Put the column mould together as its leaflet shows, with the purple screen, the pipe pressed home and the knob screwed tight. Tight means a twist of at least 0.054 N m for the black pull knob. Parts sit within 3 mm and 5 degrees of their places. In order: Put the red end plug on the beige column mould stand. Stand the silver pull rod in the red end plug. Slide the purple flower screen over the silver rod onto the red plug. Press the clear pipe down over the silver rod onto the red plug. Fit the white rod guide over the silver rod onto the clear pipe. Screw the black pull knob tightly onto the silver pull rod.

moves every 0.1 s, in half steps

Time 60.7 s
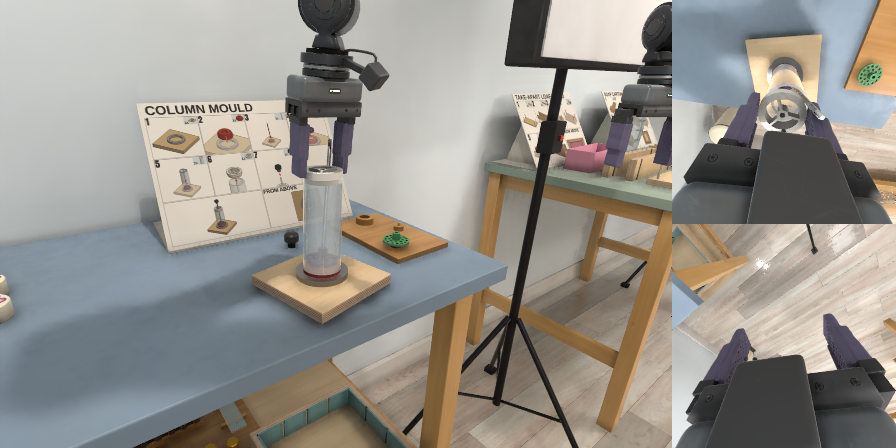C521 R636535425501600499598499517094e673465345 L496535394492600505584504555059e456417349

L500512502
L502514502
hold
L504514501
hold
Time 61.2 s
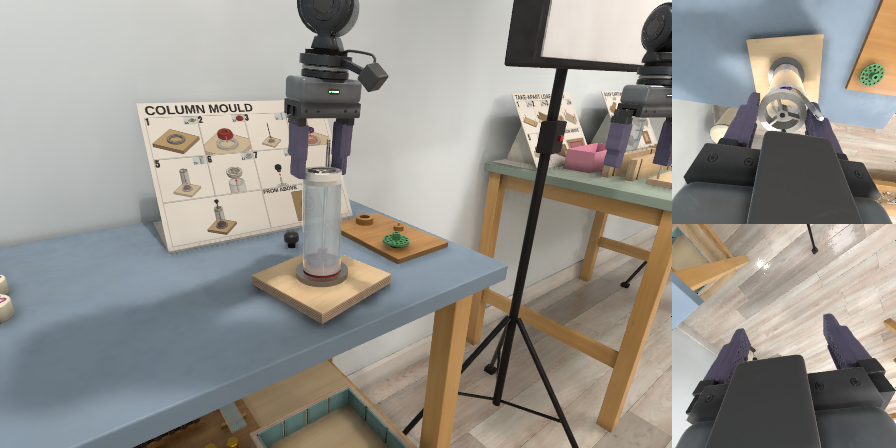C521 R636535425501600499598499517094e672465345 L495536394492600504584504554059e456417349

hold
L504502503
L504492501
L502492502
L500496500
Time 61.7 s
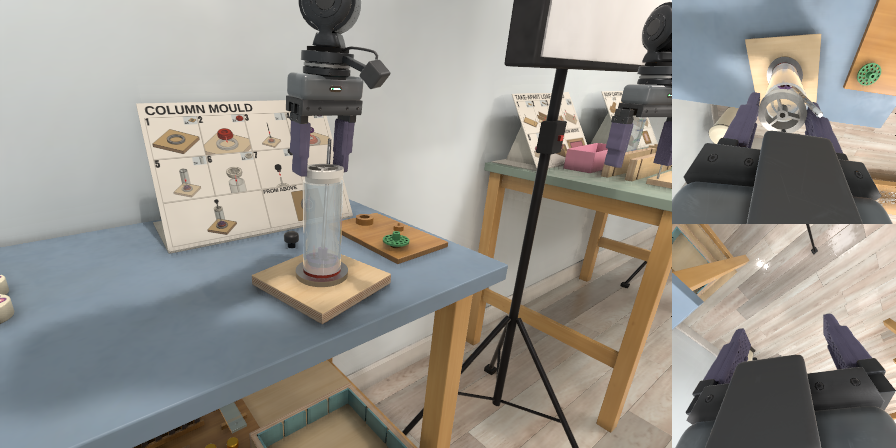C521 R636535425501600499598499517094e673465345 L496535394492600505584504555059e456416349

L500502500
L500506500
L500508500
L500508502
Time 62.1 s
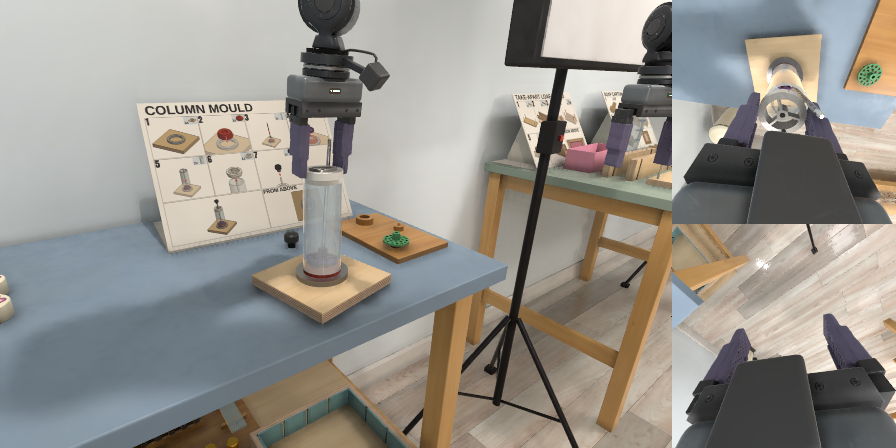C521 R636535425501600499598499517094e673465345 L496536394492600505584504555059e456417349

L502510502
L502514504
hold
hold
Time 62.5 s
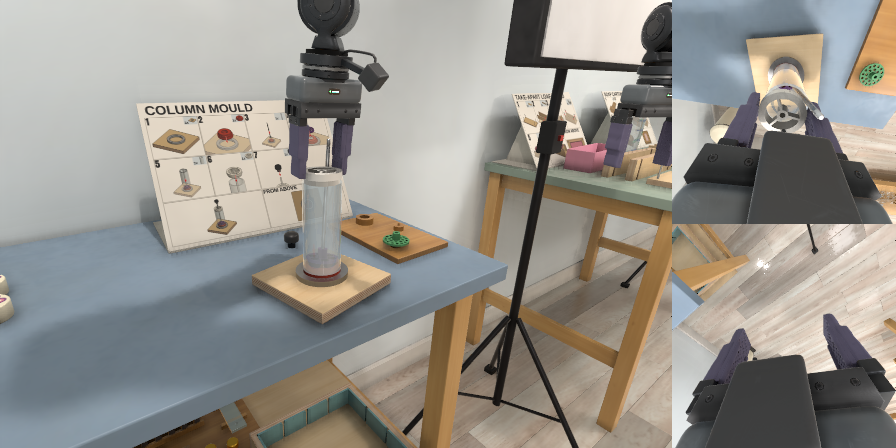C521 R636535425501600499598499517094e672465345 L496536394492600504584504554059e456417349

hold
L504502503
L504492503
L502492504
hold
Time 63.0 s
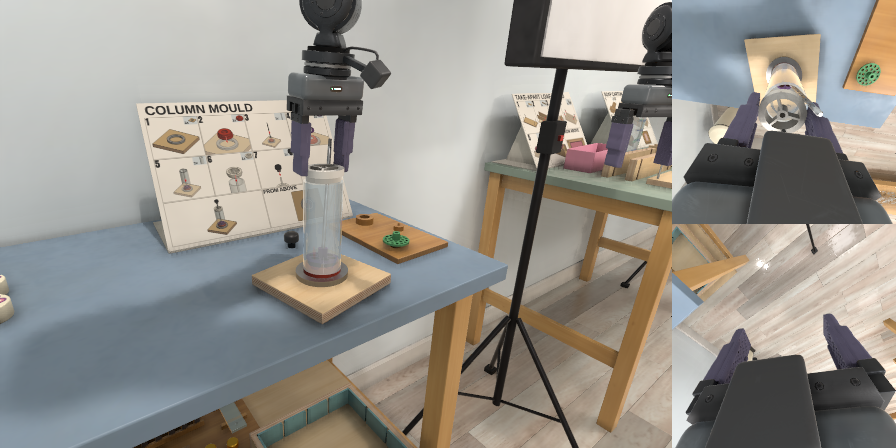C521 R637535425501600499598499517094e673465345 L496535394492600505584504555059e456416349

L500502500
L500506500
L500508500
L500510500
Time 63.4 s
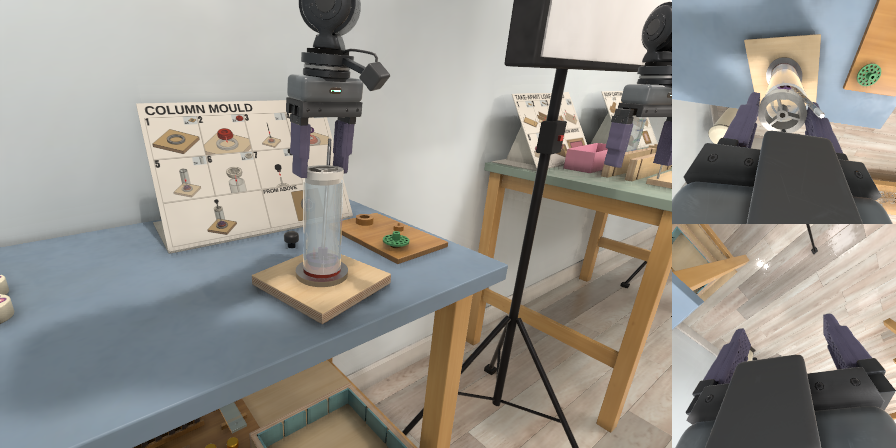C521 R636535425501600499598499517094e673465345 L496535394492600505584504555059e456417349

L502512500
L502514502
hold
hold
L502504500
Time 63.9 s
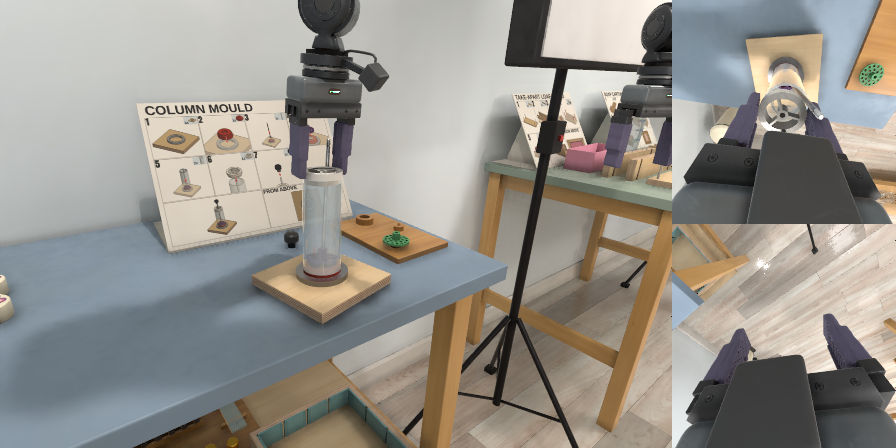C521 R636535425501600499598499517094e672465345 L496536394492600504584504554059e456417349

L500494496
L497476490
L495458489
L495446493
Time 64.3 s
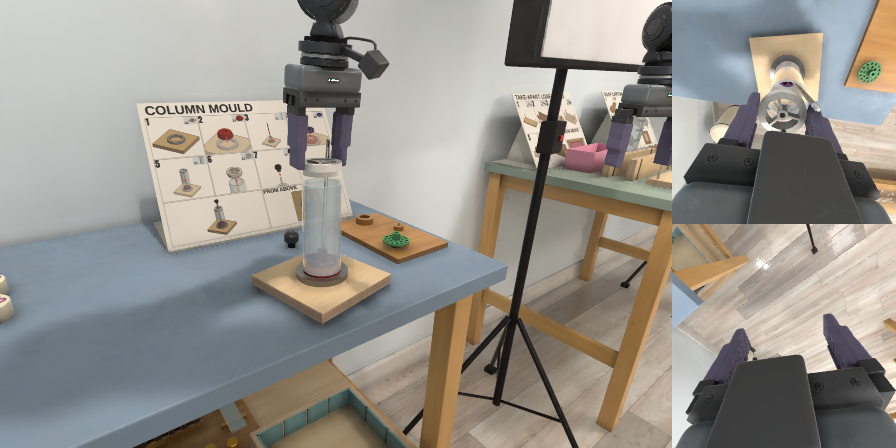C521 R636535425501600499598499517094e673465345 L495531392492600505584504555059e455412348

L498442500
L500450504
L503460506
L506474513
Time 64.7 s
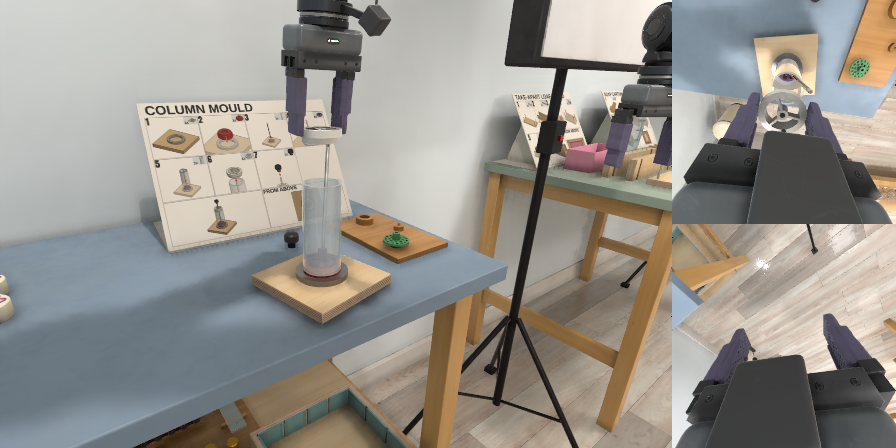C521 R636535425501600499598499517094e672465345 L495520393492600505584504555059e453406347

L507486521
L512496529
L511500527
L506502517
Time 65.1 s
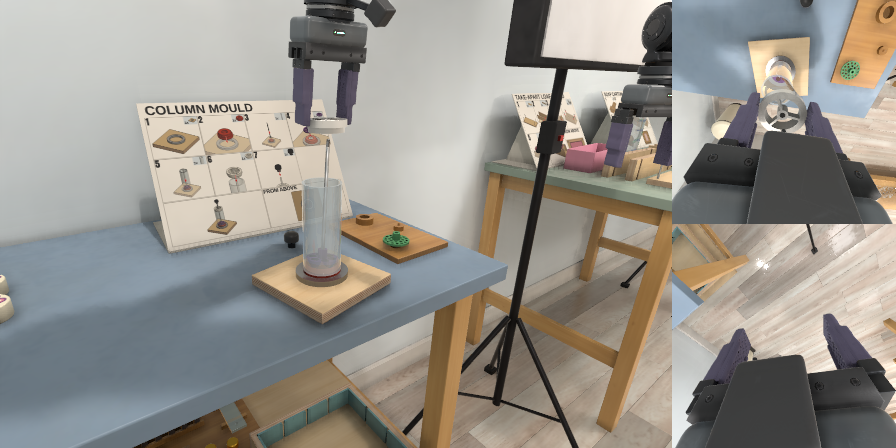C521 R636535425501600499598499517094e673465345 L497518398492600505584504555059e454409349

hold
L500500500
hold
hold
hold
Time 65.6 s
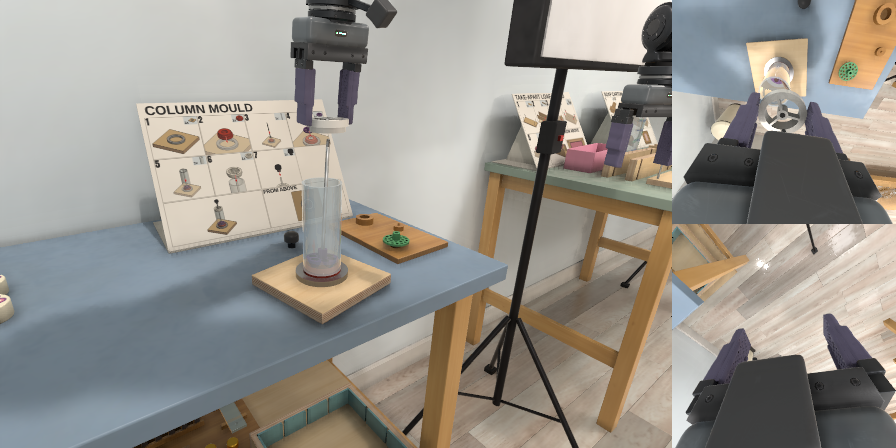C521 R636535425501600499598499517094e673465345 L498518399492600505584504555059e454410350

L500508500
L498514500
L498516500
L498516500
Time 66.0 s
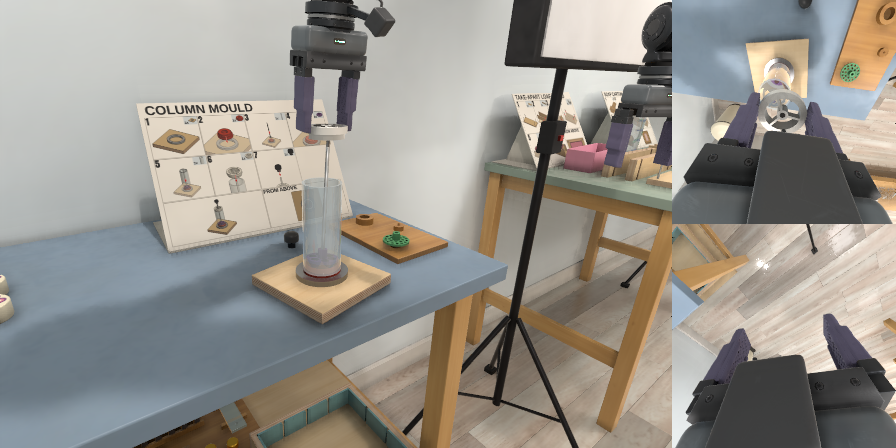C521 R636535425501600499598499517094e673465345 L497521399492600505584504555059e454411350

L500518500
L500516500
L498510496
L497504490
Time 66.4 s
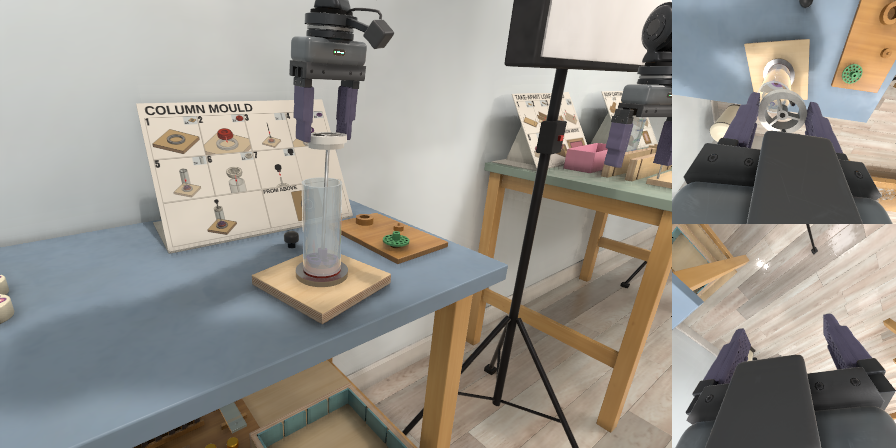C521 R636535425501600499598499517094e673465345 L497524398492600505584504555059e455413350

L496500484
L496498482
L494498481
L496500482
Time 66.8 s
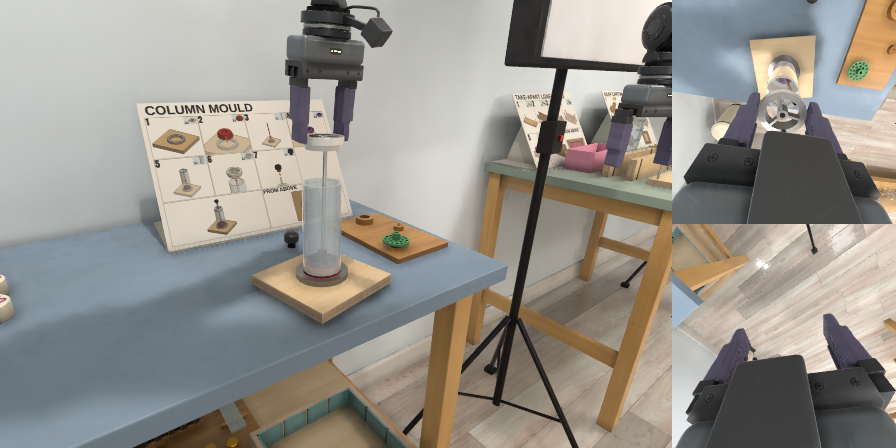C521 R636535425501600499598499517094e672465345 L496524394492600505584504555059e454410348

L496500482
L498500484
L498500484
L496500486
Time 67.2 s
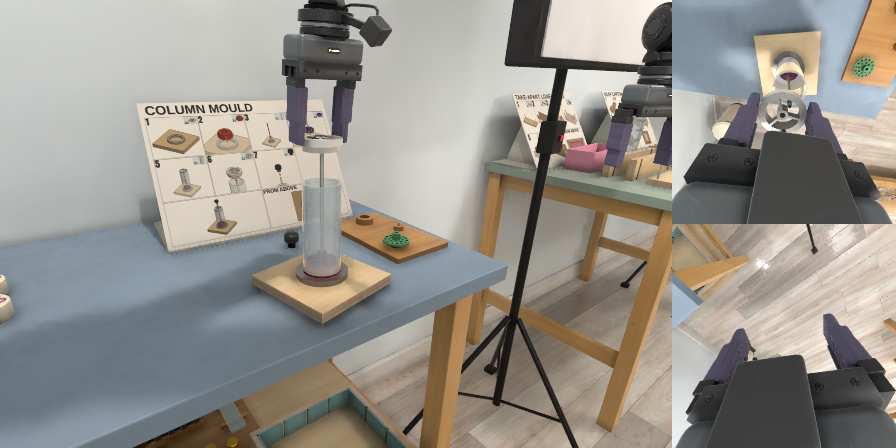C521 R636535425501600499598499517094e672465345 L495524391492600505584504555059e454407346

L497500490
L499500494
L500498500
L500498504
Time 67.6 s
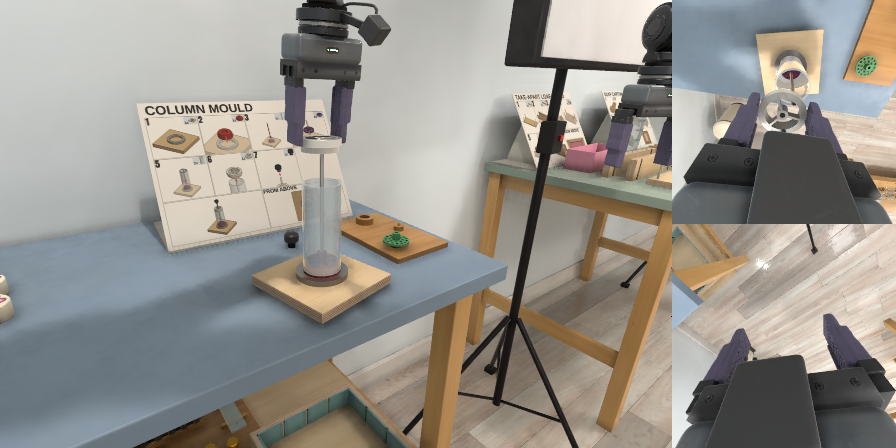C521 R636535425501600499598499517094e672465345 L495523390492600505584504555059e453406346

L501500506
hold
hold
hold
L500490500
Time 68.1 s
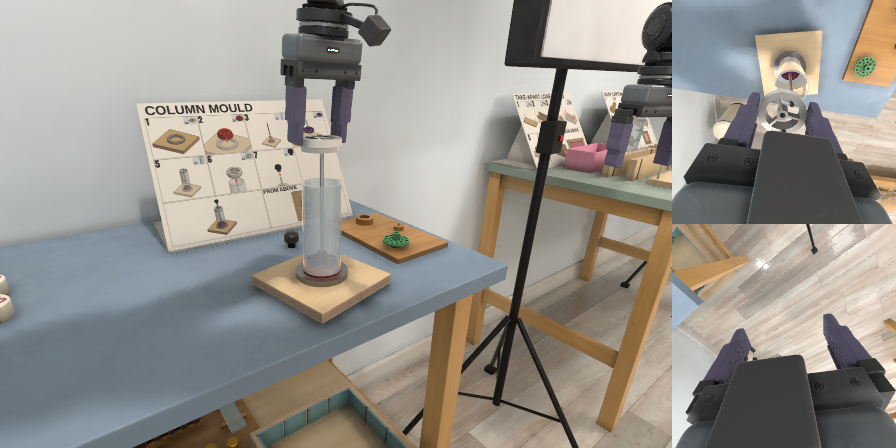C521 R636535425501600499598499517094e673465345 L495523391492600505584504555059e454407346

L500480500
L500476500
L500480500
L501488508
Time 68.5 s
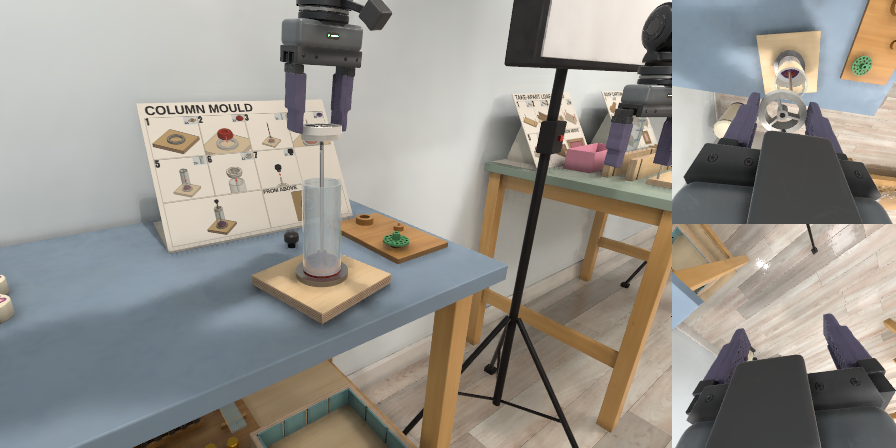C521 R636535425501600499598499517094e672465345 L495519391492600505584504555059e453404345

L502496514
L502500518
L502502514
L501502508
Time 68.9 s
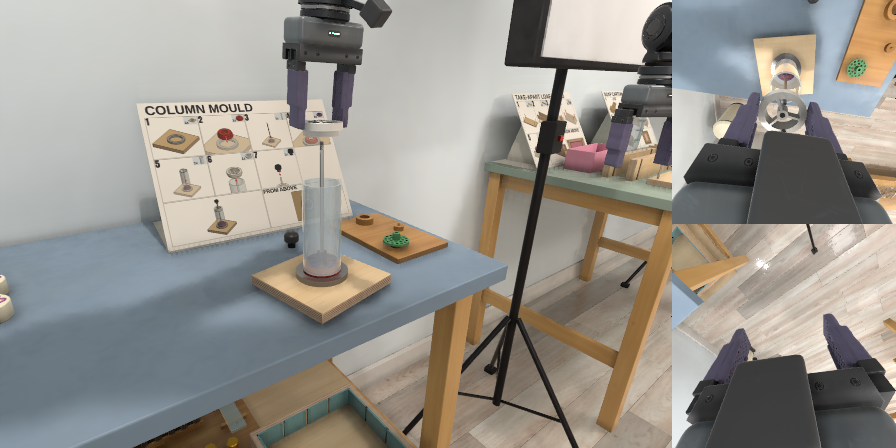C521 R636535425501600499598499517094e673465345 L496519394492600505584504555059e453406347

hold
hold
L500504500
L502508500
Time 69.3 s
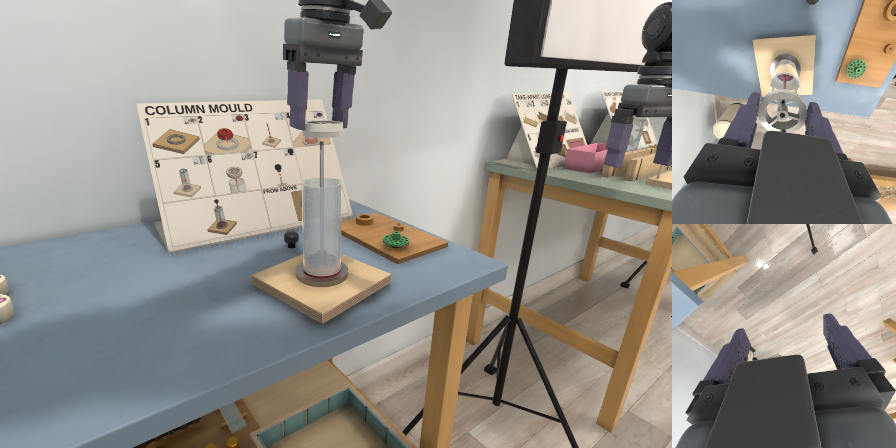C521 R636535425501600499598499517094e673465345 L496519394492600505584504555059e453406347

L502510500
L502510500
L500508500
L500506500
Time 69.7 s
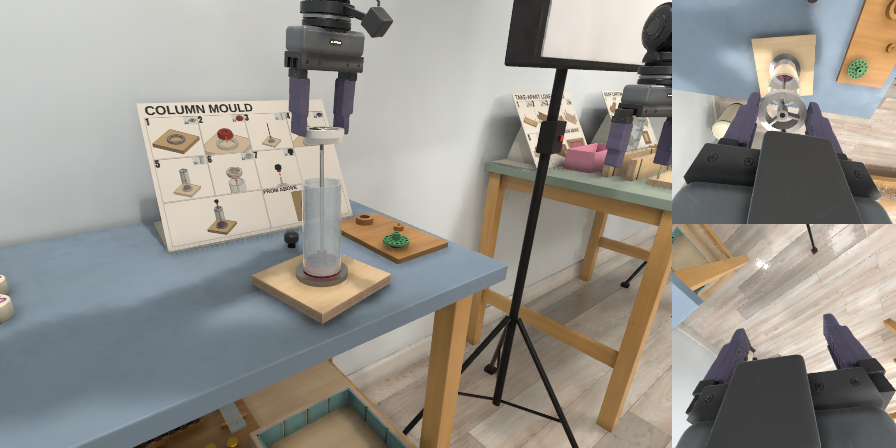C521 R636535425501600499598499517094e673465345 L496521394492600505584504555059e454408347

L500506500
L500506500
L500504500
hold
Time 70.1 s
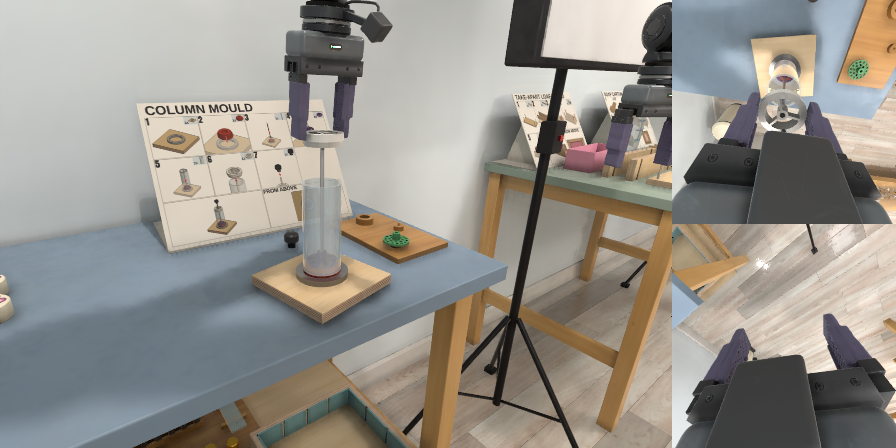C521 R636535425501600499598499517094e673465345 L496522394492600505584504555059e454409347

hold
L500514500
L500528500
L502540498
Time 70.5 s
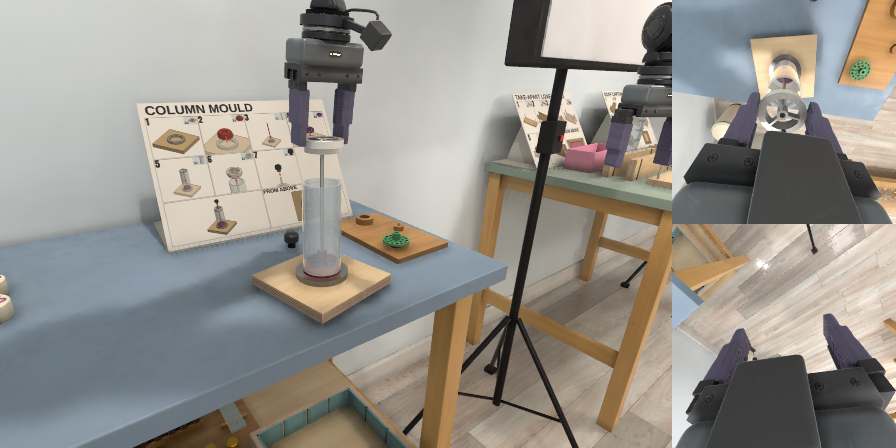C521 R636535425501600499598499517094e673465345 L496525395492600505584504555059e454410348

L499552494
L501548496
L498530502
L500518502
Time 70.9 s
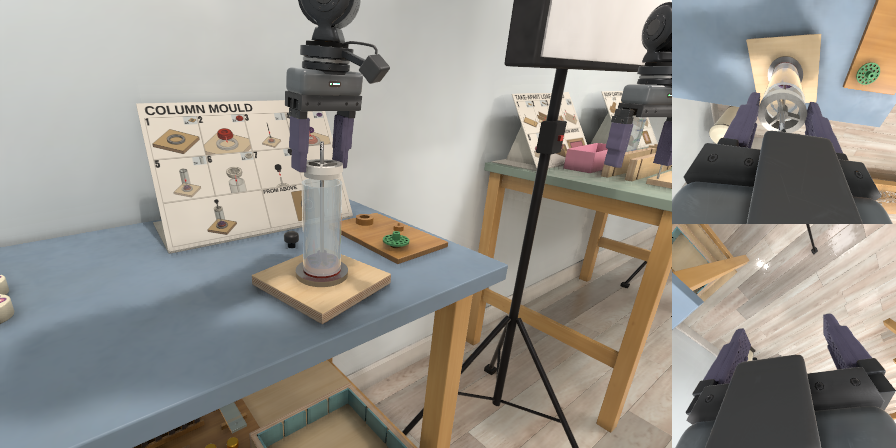C521 R636535425501600499598499517094e673465345 L496534394492600505584504555059e456416348

L500510500
L498508500
L500510500
L500510500
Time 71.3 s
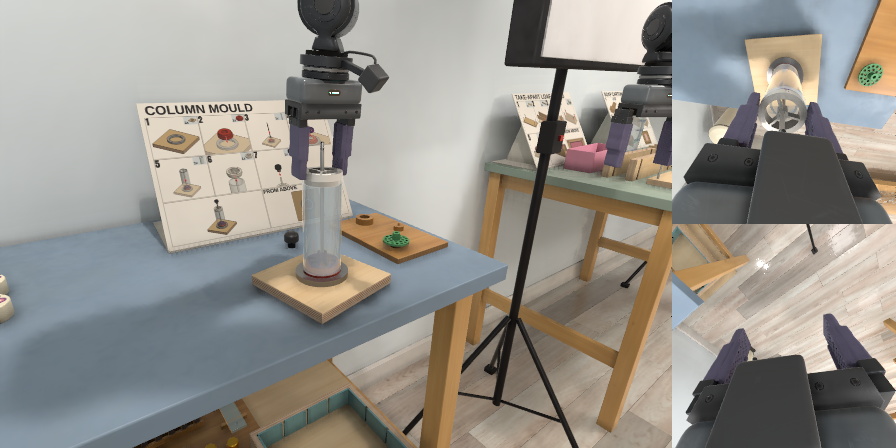C521 R636535425501600499598499517094e673465345 L496536394492600505584504555059e456417348

L500510500e501504508
L502510500
hold
hold
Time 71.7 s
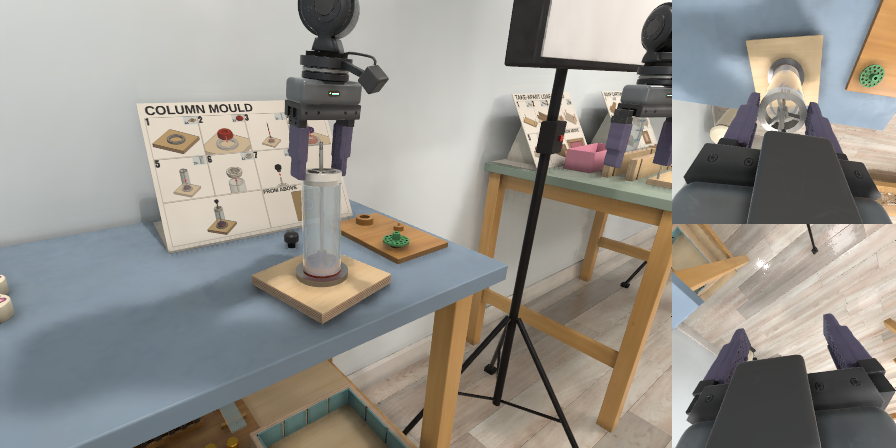C521 R636535425501600499598499517094e673465345 L495536394492600505584505555059e456417349

L502500500
L502492500
L500492500
L498496502
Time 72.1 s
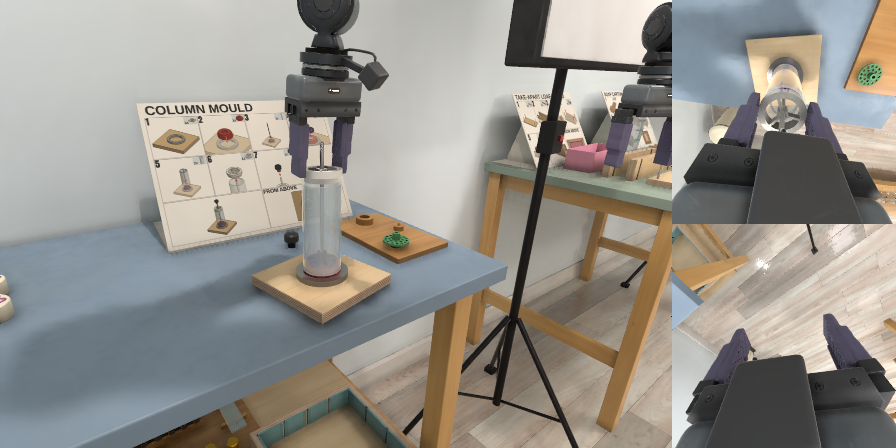C521 R636535425501600499598499517094e673465345 L496535394492600505584504555059e456416349

L499502504
L500506502
L500508502
L500508500
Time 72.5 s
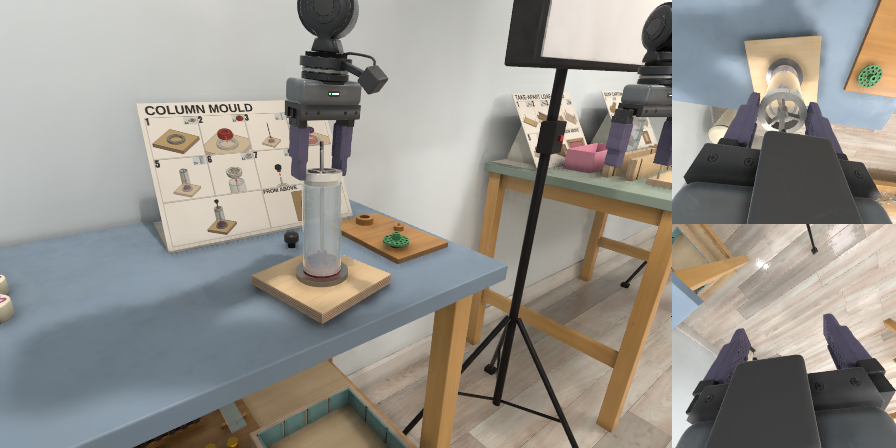C521 R636535425501600499598499517094e673465345 L496537395492600505584504555059e456417349

L500508500
L500510498
hold
hold
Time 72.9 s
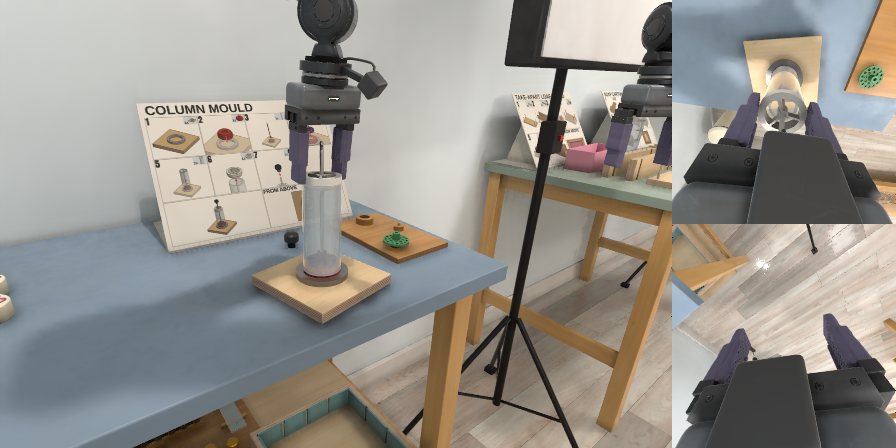C521 R636535425501600499598499517094e673465345 L496538395492600506584503555059e457418349

hold
L500502500498500500522
hold
hold
hold
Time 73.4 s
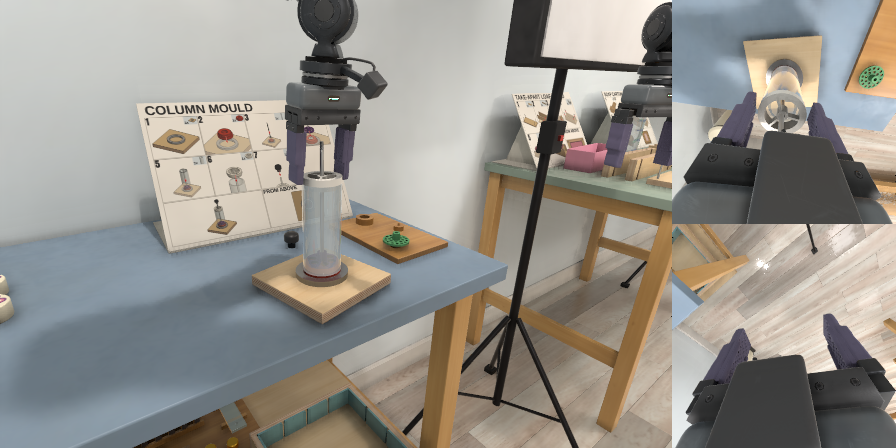C521 R636535425501600499598499517094e673465345 L496538395492600505584504555074e457419350

hold
hold
L500498500
L502486500
L500474504
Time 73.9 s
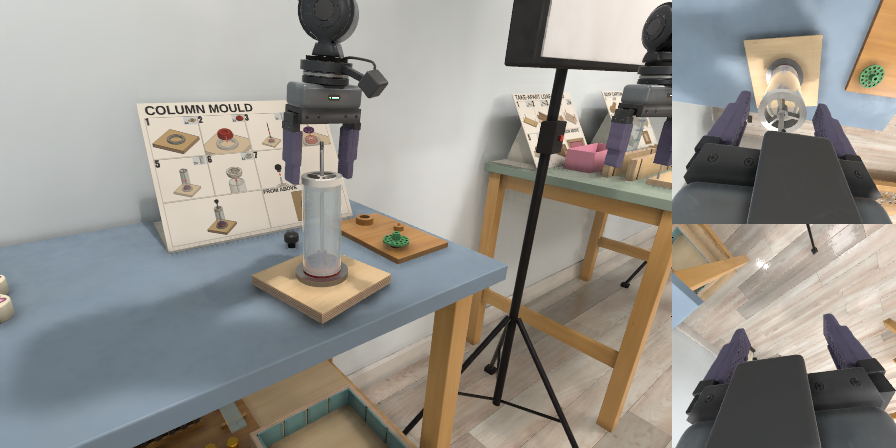C521 R636535425501600499598499517094e673465345 L496537395492600505584504555081e456418349

L492476517500498500500
L482488534500496498500
L475516558500494496500
L469544572498492496500
